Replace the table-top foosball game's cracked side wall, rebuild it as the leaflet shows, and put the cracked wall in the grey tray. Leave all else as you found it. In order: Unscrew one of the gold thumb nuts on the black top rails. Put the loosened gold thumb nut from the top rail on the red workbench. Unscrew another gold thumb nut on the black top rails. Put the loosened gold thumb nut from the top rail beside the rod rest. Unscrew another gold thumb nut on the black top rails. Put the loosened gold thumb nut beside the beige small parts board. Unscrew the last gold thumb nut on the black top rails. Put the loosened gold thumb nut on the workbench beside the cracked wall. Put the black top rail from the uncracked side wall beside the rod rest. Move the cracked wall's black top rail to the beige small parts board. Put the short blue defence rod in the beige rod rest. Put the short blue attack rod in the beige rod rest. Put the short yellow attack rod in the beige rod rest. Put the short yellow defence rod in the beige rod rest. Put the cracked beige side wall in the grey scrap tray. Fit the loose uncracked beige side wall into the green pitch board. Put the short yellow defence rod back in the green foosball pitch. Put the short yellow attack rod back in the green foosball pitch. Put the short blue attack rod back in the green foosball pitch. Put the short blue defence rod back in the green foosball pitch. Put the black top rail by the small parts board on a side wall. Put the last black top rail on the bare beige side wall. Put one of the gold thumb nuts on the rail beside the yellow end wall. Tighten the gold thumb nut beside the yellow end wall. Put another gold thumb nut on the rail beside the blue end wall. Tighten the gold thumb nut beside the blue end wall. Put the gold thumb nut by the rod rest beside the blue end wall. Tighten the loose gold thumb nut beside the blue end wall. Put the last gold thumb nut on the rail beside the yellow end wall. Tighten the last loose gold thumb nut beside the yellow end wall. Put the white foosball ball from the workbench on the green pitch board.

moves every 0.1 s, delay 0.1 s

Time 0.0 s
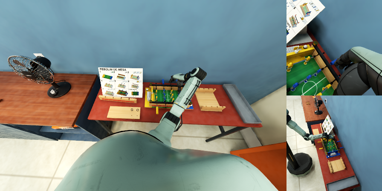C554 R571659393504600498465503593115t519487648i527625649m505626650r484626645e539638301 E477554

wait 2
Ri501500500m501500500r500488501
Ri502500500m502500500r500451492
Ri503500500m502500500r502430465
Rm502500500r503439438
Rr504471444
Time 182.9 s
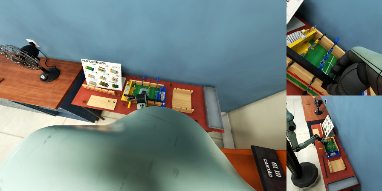C562 R502707353505600496522503598010t519540648i530570650m508570650r487552567e506666237 E520562

R492493499
R482486499
R467488498
R454494496500501500500
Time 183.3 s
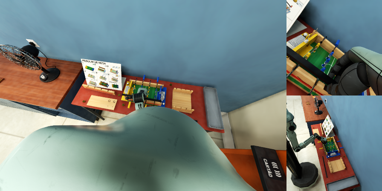C562 R494703353505600497522502598010t519540648i530570650m508570650r487552567e506666238 E520562

R447497496
R446498496499501500500
R445499497499502501500
R443500498
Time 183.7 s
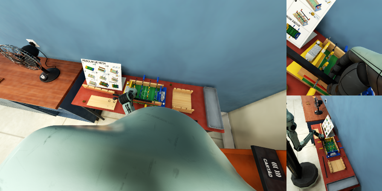C562 R470702351505600496525502597010t519540648i530570650m508570650r487552567e504666246 E520562

R444500497
R445500497500501500500
R445500498
R444499498499501501500
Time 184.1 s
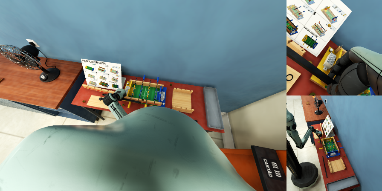C562 R445702349506600497526502596010t519540648i530570650m508570650r487552567e495665255 E520562

R445499497499501501500
R446500496
R448503496500501501500
R450508496500502501500
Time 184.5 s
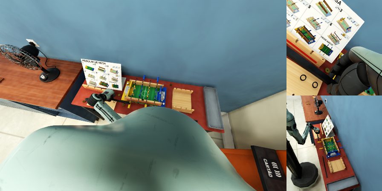C562 R421703348505600496528502596010t519540648i530570650m508570650r487552567e480661264 E520562

R461523497
R473538498
R487544499
R496541500
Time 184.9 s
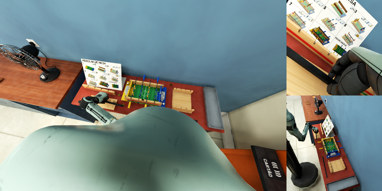C562 R408717347506600496529502596010t519540648i530570650m508570650r487552567e471658267 E520562

R501534500
R502526499
R501516499
R501508500
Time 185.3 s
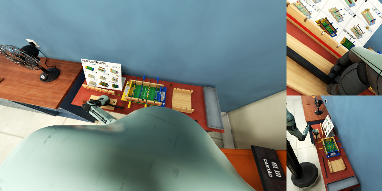C562 R408729346505600496529503596010t519540648i530570650m508570650r487552567e470657267 E520562

R501505500
R501504500t501516495i499492497m499491496
R500503500t500506499i500497499m500497499
Rt500499500i500501500m500501500
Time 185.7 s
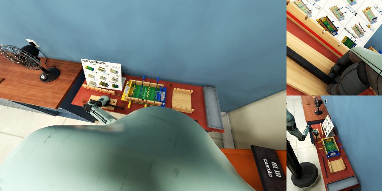C562 R408730347504600496529502596011t519540648i531570650m508570650r487552567e470657268 E520562

hold
Rt501499500i500501500
Rt501498500i500501500m500500499
Rt501496500i500504500m500502499
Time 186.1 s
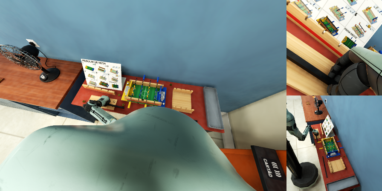C562 R408730347504600496529503596013t518539648i531571650m508572651r487552567e470657268 E520562

Rt501492500i500509500m500508499r500499503
Rt501487500i500513500m500512499r500497507
Rt501487501i500514500m500508500r500497508
Rt501489501i500511501r500498508
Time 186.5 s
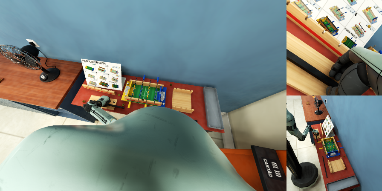C562 R408730347504600496529502596033t519530648i530582649m508583649r487549574e470657268 E520562

Rt501492501r500500505
R501496499t500499501i500501501r500500504
R501487499t500506500m500499500
R500477499t500517498i500494499m500495499r500500498
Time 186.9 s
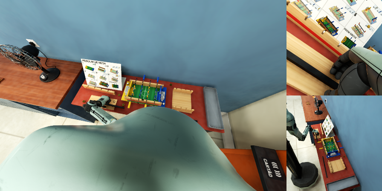C562 R408727346504600496529502596039t520527649i530587650m508582650r487548580e471658267 E520562

R501471499t501522495i499490498m499491498r500500496
R506464501t500498500i500497499m500501500r500500501
R513459505t499493501i501501500m500502501
R520466507499496499500t499493503i501500501m500501502r500500503
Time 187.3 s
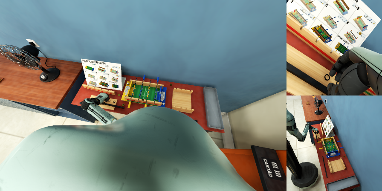C562 R411712347504600496529502596026t520535648i530581649m508580649r487548579e474659266 E520562

R526478508498491499500
R531488509498487499500i500497500
R535495510498484499500t500502499i500499500m500498499
R541499512498483499500t500500499i500498500m500499500
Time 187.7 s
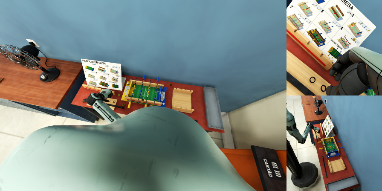C562 R424705351506600494511505599024t520536649i531579650m508577650r487548580e484662263 E520562

R546499514499483499500i500498500
R548500515499482499500t500499500
R548500514498482499500
R549500513498483499500t500500501
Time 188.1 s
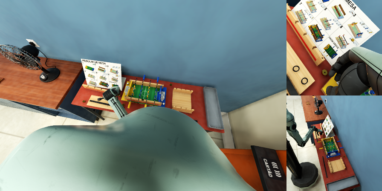C562 R444705358509599493483508598023t519535648i531577650m508577650r487548580e495665259 E520562

R549500514499483499500
R548500515498482499500
R548500516498482498500
R547500516498483498500
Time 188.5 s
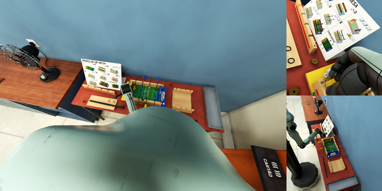C562 R464705365512599494457511590023t519535649i531577650m508577650r487548580e500665260 E520562

R546500514498483499500
R546499514499482499500
R547500512498482498500
R548500513498483498500
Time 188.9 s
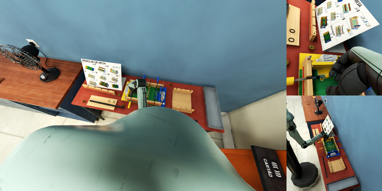C562 R484705372515599495435514575023t519535649i531577650m508577650r487548580e504663269 E520562

R548500513498483499500
R549500513498482499500
R549500514498482498500
R548500514497483498500
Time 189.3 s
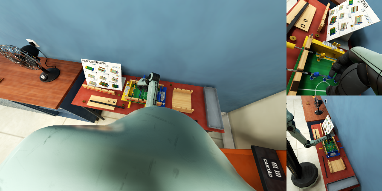C562 R505706377517598497417516554023t519535649i531577650m508577650r487548580e512659282 E520562

R547500514497483498500
R540500512498482499500
R533501510498483499500
R530503509499487498500
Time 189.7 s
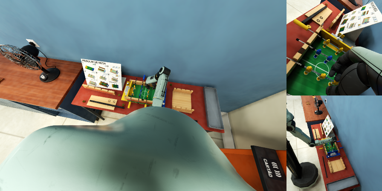C562 R522706382519598498406519529023t519535649i531577650m508577650r487548580e521651296 E520562

R530505509499492498500
R522511506499496499500
R510516502
R502513500
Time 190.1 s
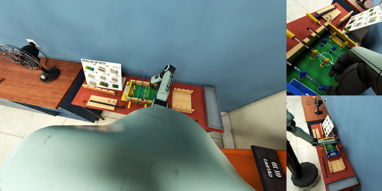C562 R531711385520598498404520521023t519535649i531577650m508577650r487548580e525645303 E520562

R499505500
hold
R500500499
hold
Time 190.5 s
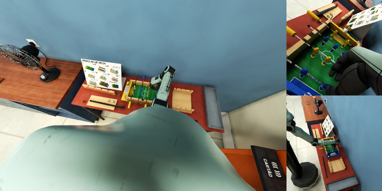C562 R531712385521598499405520522023t519535649i531577650m508577650r487548580e526645303 E520562

R502505500
R504511501
R504514501
R503515500
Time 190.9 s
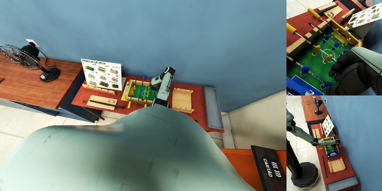C562 R533716385521598498405520522023t519535649i531577650m508577650r487548580e526644304 E520562

R503513500
R503509500
R502504500501500500500
R500501499
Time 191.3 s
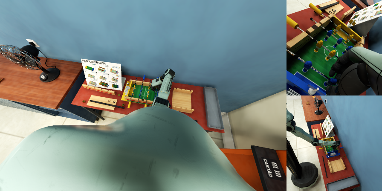C562 R534721385520598499405520522023t519535649i531577650m508577650r487548580e527644304 E520562

hold
R500500500t500502500m500498500
Rt500505500i500496501m500495500
Rt500506500m500494500
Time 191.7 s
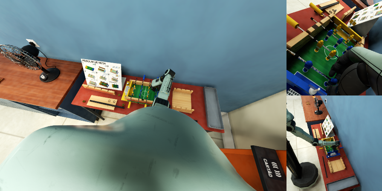C562 R534721385521598499404520522020t520537649i531577650m508575650r487548580e527644304 E520562

Rt500506500i500495500m500494500
Rt500505499i500493499m500494499
Rt500505499i500493499m500499499
Rt500500499i500497500
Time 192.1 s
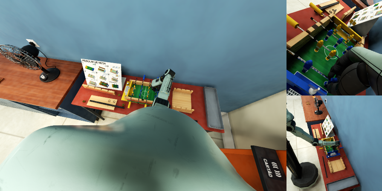C562 R534721385520598499404520522009t520543649i531570650m508570651r487548580e527644304 E520562

Rt500506498i499498499m500496498r500500499
Rt501512496i498495497m500492497r500500496
Rt501514496i498494497
Rr500500496
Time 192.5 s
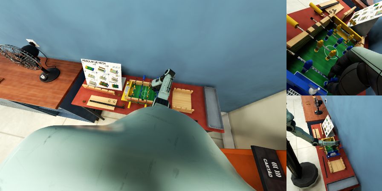C562 R534721385521598499405520522007t520544648i530570650m508569650r487548577e527644304 E520562

R500499500i499494498r500500497
R500495500m499493497r500500497
R500489500t501513496i499493498m499492497r500500497
R500482500r500501497
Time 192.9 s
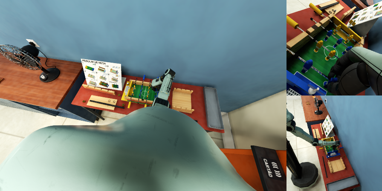C562 R534719385521598499405520522007t520544648i530570650m508569650r487548573e527644304 E520562

R500476501t501515495r500501497
R500477501t502517494i499492497m500491496r500501497
R500482501t502518494i499491497r500501497
R499490500
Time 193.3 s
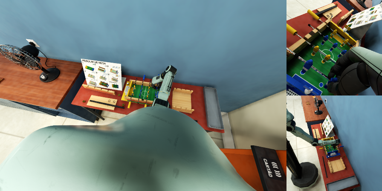C562 R534710385521598500405520522006t520544648i531570650m508569650r487549570e527645303 E520562

Rr500502499
hold
hold
R504490500
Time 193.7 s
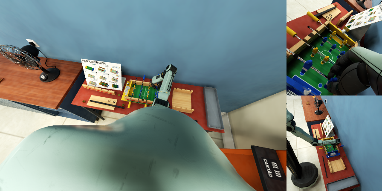C562 R534708385521598499405520522006t520544648i531570650m508569650r487552568e527645303 E520562

R510481499
R523481497499500496500
R536486494498500493500
R545492494498500491500
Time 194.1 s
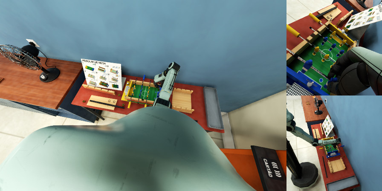C562 R541702384524597499405524521006t520544648i531570650m508569650r487552568e529644304 E520562

R549498494498499490500
R550500492498499489500
R550499492498500489500
R550500491498500489500
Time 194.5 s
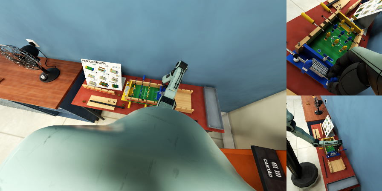C562 R563701381538592496410538520006t520544648i531570650m508569650r487552568e535641305 E520562

R549502490498499489500
R543508491499499491500
R534515493499500493500
R519524496
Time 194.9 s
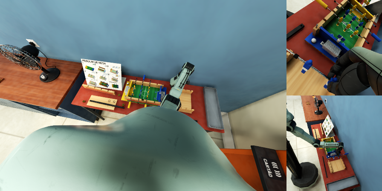C562 R585705377551586494416551519006t520544648i531570650m508569650r487552568e542637306 E520562

R505530499
R499528500
R499521501
R499512501
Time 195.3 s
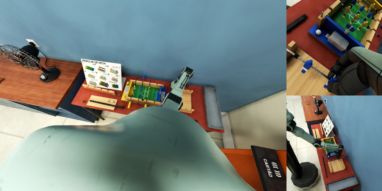C562 R587716377552585494417552518006t520544648i531570650m508569650r487552568e544634307 E520562

hold
hold
R500500499
R500499498
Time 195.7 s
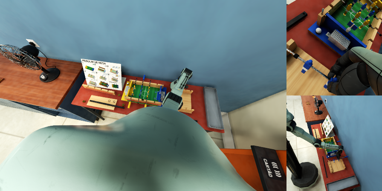C562 R587717377552585494417552518006t520544648i531570650m508569650r487552568e544634307 E520562

R497499494
R495499490499501500500
R496499492
hold
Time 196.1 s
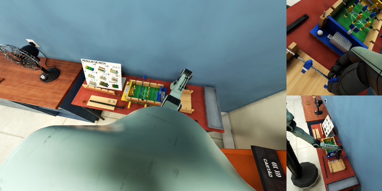C562 R586717374552585493417552519006t520544648i531570650m508569650r487552568e542638304 E520562

hold
hold
hold
R499503500
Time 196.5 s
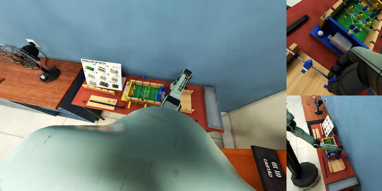C562 R586717374552585493417553519006t520544648i531570650m508569650r487552568e542638304 E520562

R499507500
R499509501
R500509501
R499509500
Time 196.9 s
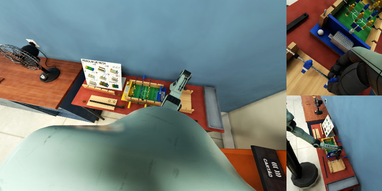C562 R585721374552585493417553519006t520544648i531570650m508569650r487552568e542637305 E520562

R499508500t501513496i498493498m499494498r500500499
Rt500504499i499498499m500498499r500500499
R500501500t500499500i500501500m500501500r500500501
Rr500500501
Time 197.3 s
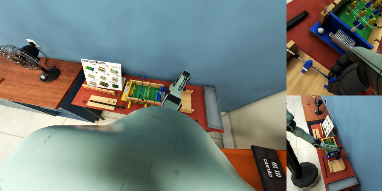C562 R585723374552585493417553519008t520543649i531571650m508570650r487552567e543636306 E520562

Rt500499500i500501500m500501500
hold
Rt500497500i500503500m500503500
Rt500494500i500506500m500507499r500499503
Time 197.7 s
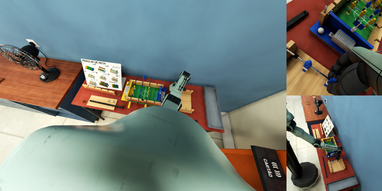C562 R585723374552585493417553519012t520542649i531573650m508572650r487552568e543636306 E520562

Rt500494500i500506500r500498506
Ri500503500m500504500r500499506
R499499500r500499506
R495492500i500499500m500499500r500499505
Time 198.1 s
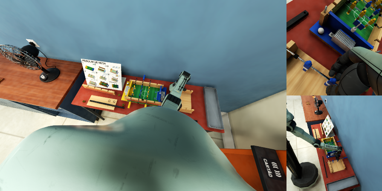C562 R585723374552585493417553519023t520536649i531578650m508578650r487550575e542637306 E520562

R491484501r500499504
R492476502r500499503
R493470502
R488465504500501500500
